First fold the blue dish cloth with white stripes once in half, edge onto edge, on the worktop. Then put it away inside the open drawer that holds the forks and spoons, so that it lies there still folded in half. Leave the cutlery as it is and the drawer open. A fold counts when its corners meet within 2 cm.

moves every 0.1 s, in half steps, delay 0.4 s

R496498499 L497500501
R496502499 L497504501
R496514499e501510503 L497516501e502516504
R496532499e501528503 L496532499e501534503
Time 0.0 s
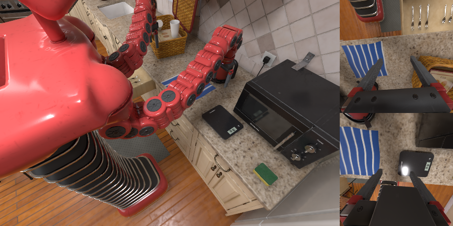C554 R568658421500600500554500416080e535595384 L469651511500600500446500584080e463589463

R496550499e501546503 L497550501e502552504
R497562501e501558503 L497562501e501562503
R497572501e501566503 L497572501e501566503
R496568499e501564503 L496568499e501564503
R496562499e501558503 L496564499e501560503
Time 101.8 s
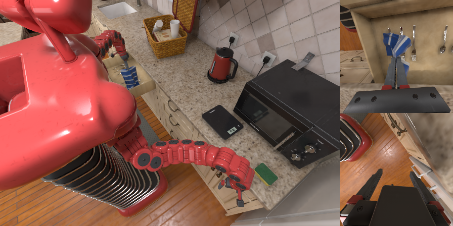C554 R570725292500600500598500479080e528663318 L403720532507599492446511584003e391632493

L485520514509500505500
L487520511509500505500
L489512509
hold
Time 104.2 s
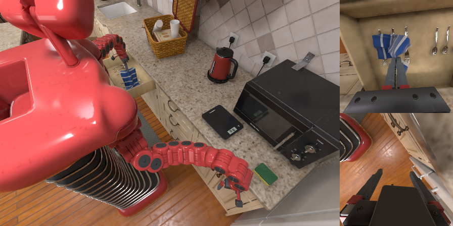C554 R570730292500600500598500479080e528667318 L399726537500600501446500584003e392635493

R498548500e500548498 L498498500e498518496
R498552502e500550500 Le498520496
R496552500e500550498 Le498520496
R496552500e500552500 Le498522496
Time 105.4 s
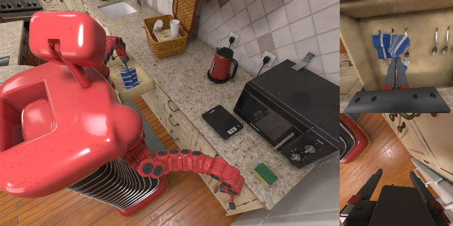C554 R570754292500600500598500479080e528691318 L400726537501600501446500584003e390644490

R496542500e502548500 Le500528500
R498542500e502548500 Le500528500
R498538500e502544500 L498502500e500526502
R498534500e502540500 Le500522502
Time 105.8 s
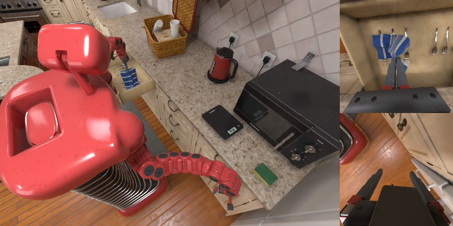C554 R570763292500600500598500479080e528700318 L400726537501600501446500584003e389648489

R498530500e502534500 Le502516502
R498526500e502530500
R498522500
R498516500e502518498 Le502508504
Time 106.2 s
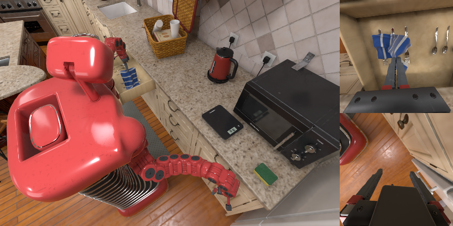C554 R570771292500600500598500479080e528708318 L400726537501600501446500584003e389653488

R498510500 L496502500
hold
hold
hold
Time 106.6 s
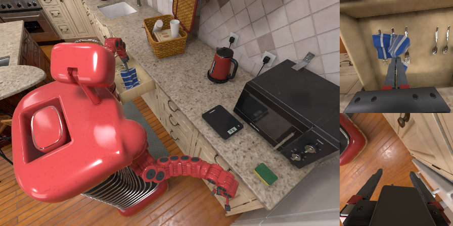C554 R570775292500600500598500479080e528713318 L400726537501600501446500584003e389655489

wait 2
L491508507502498502500e500516504
L486518516505498506500e505528508
L482528522505498506500e503534506
L483534524507500505500e505538508
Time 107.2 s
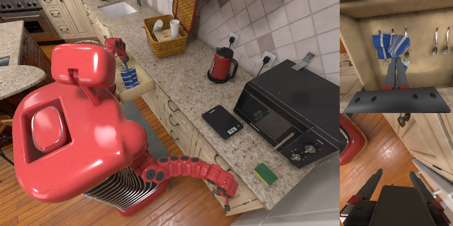C554 R570776292500600500598500479080e528714318 L399726537501600500446500584003e389656489

Re502508502 L481532524509500505500e503542506
L483528524e501534506
L482528522506500503500
R498500500 L482528520506500503500
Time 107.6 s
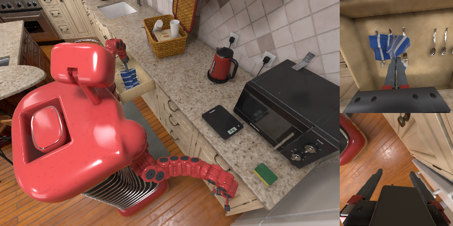C554 R570776292500600500598500479080e528714318 L398730539498600502446497584003e389659490

L484524518509500505500
L484522520
L486524520506500503500
Re500500502 L486524520506500503500e505522508
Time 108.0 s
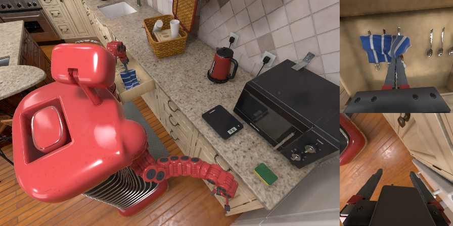C554 R570776292500600500598500479080e528714318 L395735543496600505446493584003e389665491

L488524519506500503500e507530505
L486524520506500503500e503532506
Re500496498 L486526518e503526506
L486524518504500504500
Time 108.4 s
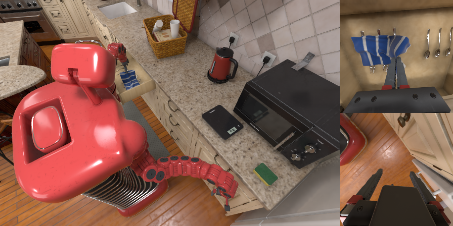C554 R570776292500600500598500479080e528714318 L393738546494599509446490584003e389667492

L486524518504500504500
L484520516504500504500
L485522514504500502500
L485522514504500502500
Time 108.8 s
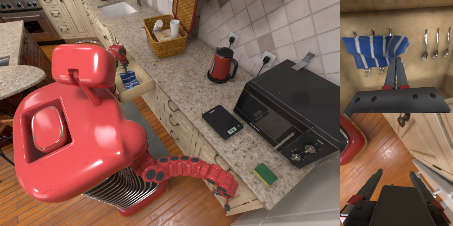C554 R570776292500600499598500479080e528714318 L391742549492599511446486583003e390671493

L488520515506500501500
L488518515504500504500
L489518513504500504500
L490518515
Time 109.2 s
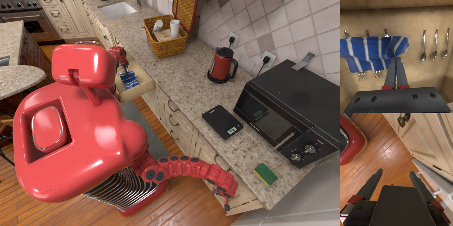C554 R570776292500600500598500479080e528714318 L389747552491599514447483583003e390673494

L490518515504500502500
L487518513504500502500
L487518511
L487516512502500502500
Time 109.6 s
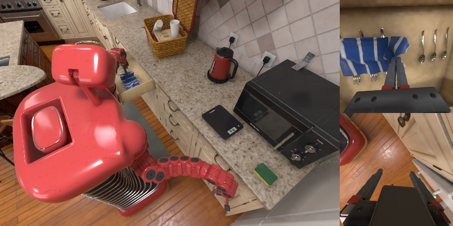C554 R570776292500600500598500479080e528714318 L387750554489598516447481583003e390675495

L487516513502500502500
L489516513
L493512509502500502500
hold
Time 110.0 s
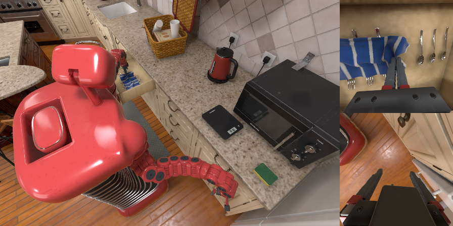C554 R570776292500600500598500479080e528714318 L386753557489598518447479582003e391677496

hold
hold
hold
hold
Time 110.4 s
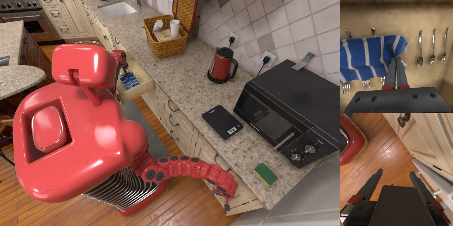C554 R570777292500600500598500479080e528714318 L384755559488598518447478582003e391679498

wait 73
L498502500
L498506500
L498508500
L498508500
L498508500
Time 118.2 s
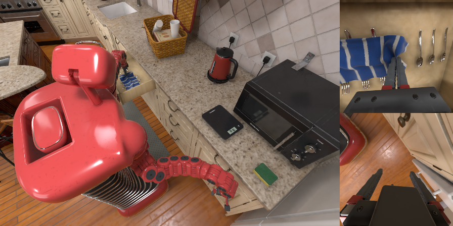C554 R570777292500600500598500479080e528714318 L384756559487597519447477582003e392679497

L498508500
L498508500
L496508500
L498508500
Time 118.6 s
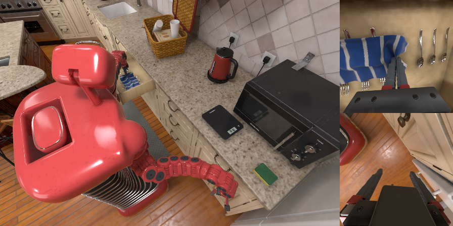C554 R570777292500600500598500479080e528714318 L384757559488597519447477582003e392680498

L498508500
L500508500
L498508500
L498508500
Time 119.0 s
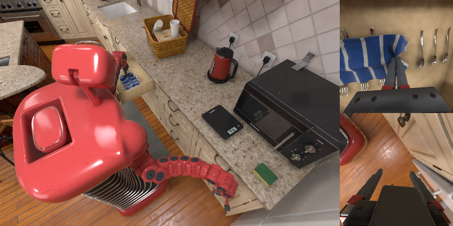C554 R570777292500600500598500479080e528714318 L384758559487597519447477582003e392681498

L498508500
L498508500
L498508500
L498508498
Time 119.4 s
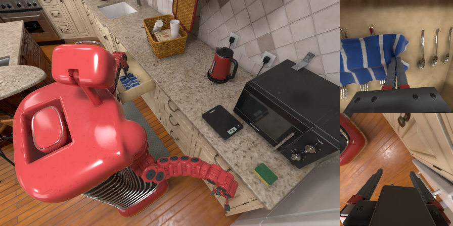C554 R570777292500600500598500479080e528714318 L384760559487597519447477582003e392682498

L498508498
L496508498
L496510500
L496510500
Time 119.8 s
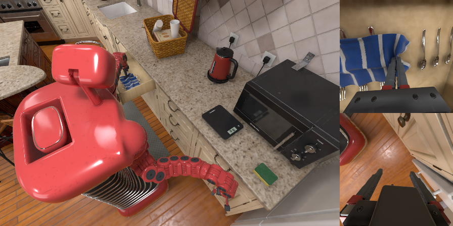C554 R570777292500600500598500479080e528714318 L384761559488597519447477582003e392683498

L496510502
L496508502
L496510500
L498500500
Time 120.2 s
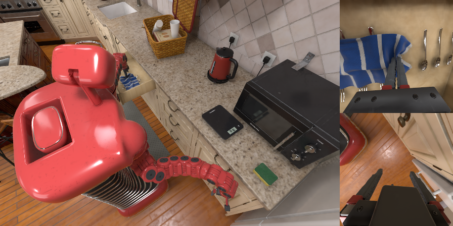C554 R570776292500600500598500479080e528714318 L384763559488597519447478582003e392684498

hold
hold
hold
hold
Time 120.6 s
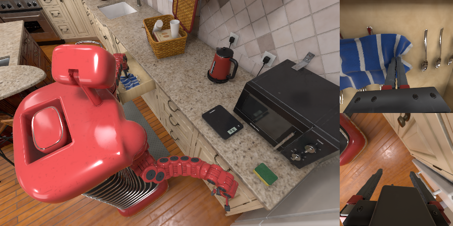C554 R570777292500600500598500479080e528714318 L384763559488597519447477582003e393685498

hold
L496498502502500500514
L494498505502500500512
L493496507
L493496507502500500513
L493496509
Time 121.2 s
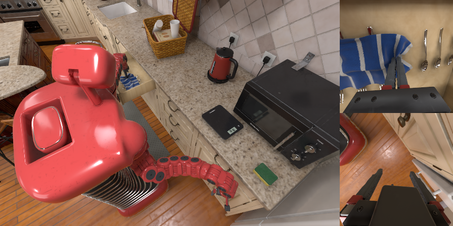C554 R570777292500600500598500479080e528714318 L384763559487597519447477582003e393685498

L491496509502500502513
L493498509
L497498506502500502506
L495498507
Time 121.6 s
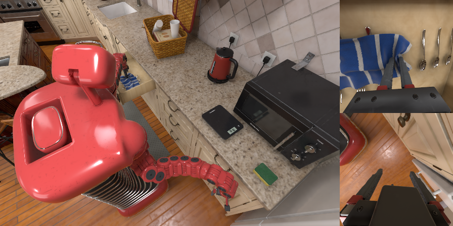C554 R570777292500600500598500479080e528714318 L383763560488597520447477582021e393685498

L495496507502500500506
L495496509
L493498507502500502506
L495498507
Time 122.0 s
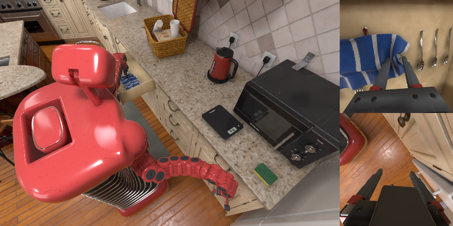C554 R570777292500600500598500479080e528714318 L382762562487597521447475581034e393685499

L494498505
hold
R498498500 L496498500
hold
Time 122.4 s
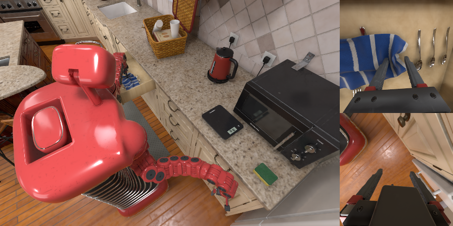C554 R570777292500600500598500479080e528714318 L381762563487597522447475581046e395685500

hold
hold
hold
L498494500
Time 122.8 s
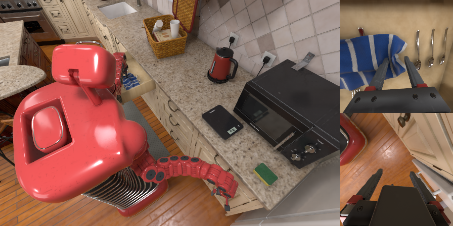C554 R570777292500600500598500479080e528714318 L381762563486597522448474581046e396685500

L500488500e500478502
L502478500e499458506
L504472496e498442504
L503470492e498440502
Re500502500 L499466490e498446500
L499468490
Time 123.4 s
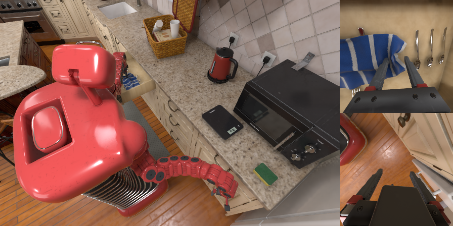C554 R570777292500600500598500479080e528714318 L381760564486596522448474581046e396684500

L499464494
L501468492
L503470494
L502472496
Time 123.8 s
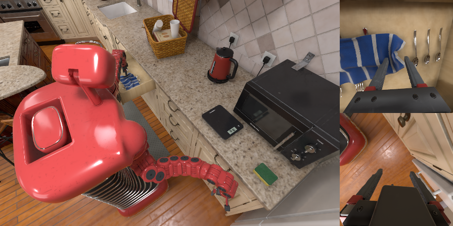C554 R570777292500600500598500479080e528714318 L382755563486596522448473581046e395673501

L502480496
L500490496
hold
L498498500
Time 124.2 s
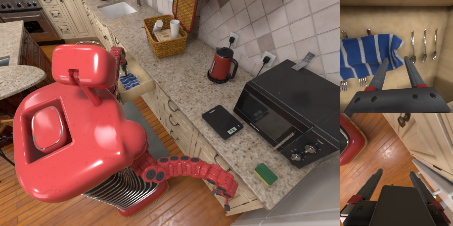C554 R570777292500600500598500479080e528714318 L382749562486596523448473581046e396665500

hold
hold
L496500502498506504500
L496500502499514506500
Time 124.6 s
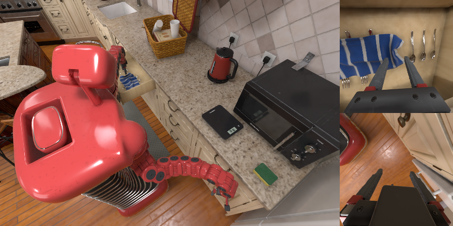C554 R570777292500600500598500479080e528714318 L383748561486597522448474581046e396663500

L494500505497522508500
L494500503497526510500
L494500505497530510500
L494500505497532512500e500510498
L494502505495534513500e493520495
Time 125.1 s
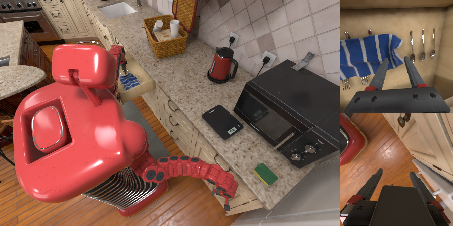C554 R570777292500600500598500479080e528714318 L383747561485596522449473582046e396663500

L492504505496536515504e489528489
L494504505496538515500e489536489
L494502505496540515500e488534487
L495502507496540515500e491538489
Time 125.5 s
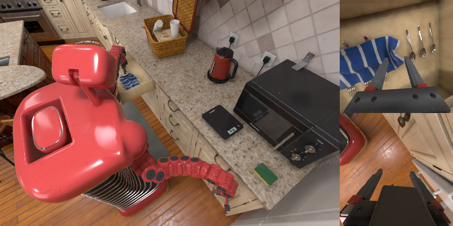C554 R570777292500600500598500479080e528714318 L382747562483596523467472590046e397664500

Re500500500 L495504507496542515500e493544489
Re498498500 L495508507496542517500e495552489
Re500498500 L493506509496544517500e497540488
Re498500500 L493508507496544517500e499520492
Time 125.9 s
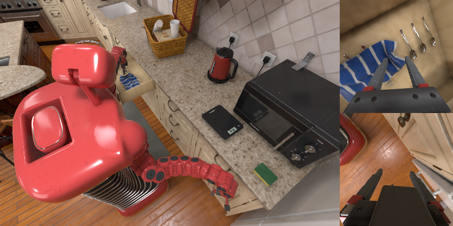C554 R570776292500600500598500479080e528714318 L381748563479595525490473596050e395669498

L493508507496544517500e499502494
L492508505496544517500e497506492
L491508507496542517500e497518492
Re500498498 L495510509496542517500e499516494
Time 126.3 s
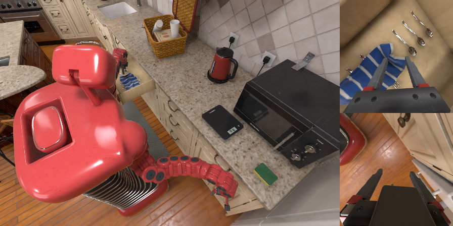C554 R570776292500600500598500479080e528714318 L381749564476593528516476596050e394676496

L495514509496540517500
L495516507496540517500
L494514505496538515500
Re500500500 L494514505496536515500e495510492
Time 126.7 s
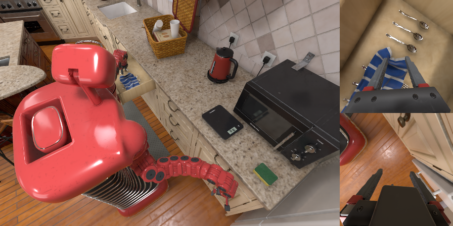C554 R570777292500600500598500479080e528714318 L380750565475592531540481590050e393678495

Re498500500 L494518501495534513500e493526491
L496518504497532512500e493526489
L494518505497530510500
L494516505497526510500
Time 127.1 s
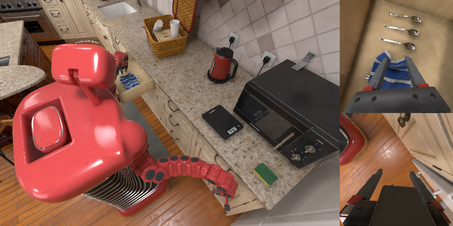C554 R570776292500600500598500479080e528714318 L379752567474590535564489576050e393678494

L496512504497522508500
L498510502498516504500
L498506500498508502500
L498502500
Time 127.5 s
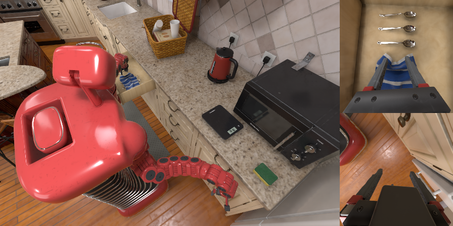C554 R570777292500600500598500479080e528715318 L379755567474589538576495564050e392681493

hold
hold
hold
hold
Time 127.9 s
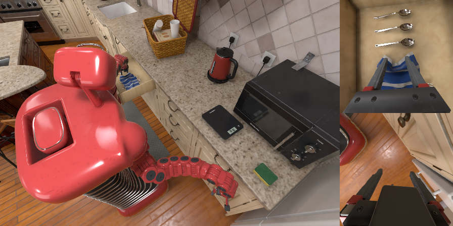C554 R570776292500600500598500479080e528715318 L379757567474588540584500555050e392681493

L500504500
L500508498
L500512498
L500516498
L500516498
L502516498
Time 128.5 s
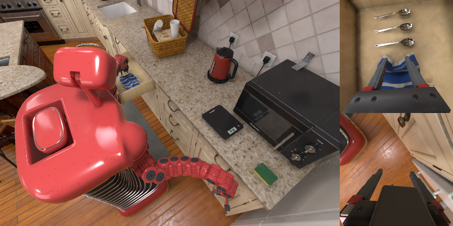C554 R570777292500600500598500479080e529715318 L379757567474588539584500554050e392681493

L502514498
L500512498
L498508498
hold
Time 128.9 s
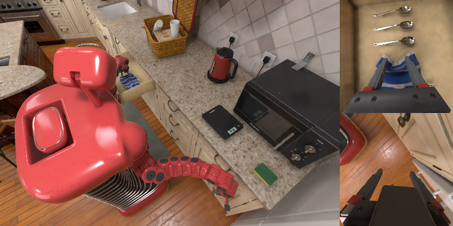C554 R570777292500600500598500479080e528715318 L379759567474588539584500554050e392683493

hold
hold
L498500500
L498502500
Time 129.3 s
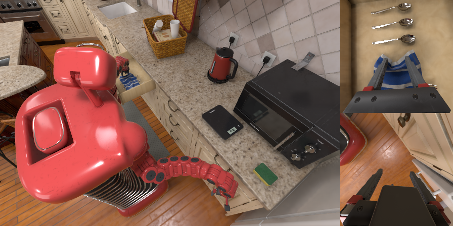C554 R570777292500600500598500479080e529715318 L379762567474588539584500554050e392684493

L498504502
hold
L496504502
hold
L496504500
L496504502
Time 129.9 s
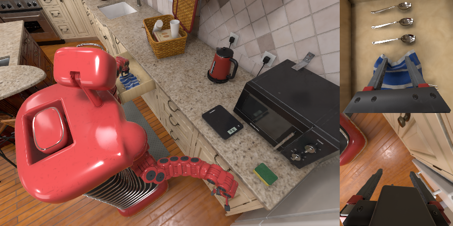C554 R570777292500600500598500479080e528715318 L379762567474588539584500554050e392684493

L496504502
L496504502
L498504502
hold
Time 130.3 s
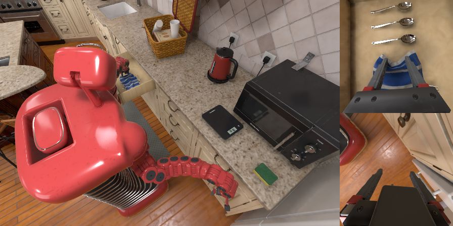C554 R570776292500600500598500479080e529715318 L379763567474588539584500554050e392685494

L498504500
hold
hold
hold
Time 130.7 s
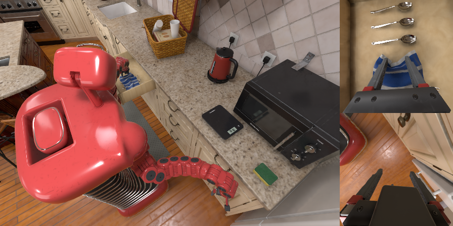C554 R570777292500600500598500479080e529715318 L379763567474588539584500554050e392685494

L496506500
L496506500500500500500
L496506500498500502500
hold
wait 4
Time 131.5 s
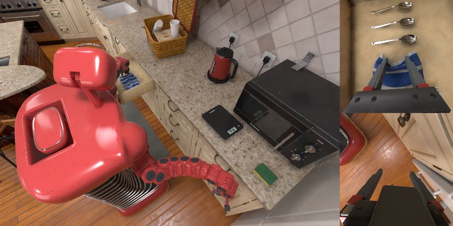C554 R570777292500600500598500479080e529715318 L379763567473588539584501554050e393686494

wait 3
L496506502500500500504
L494506503
L494504505500500500508
L492504505
L493504507498500498504
L493504507
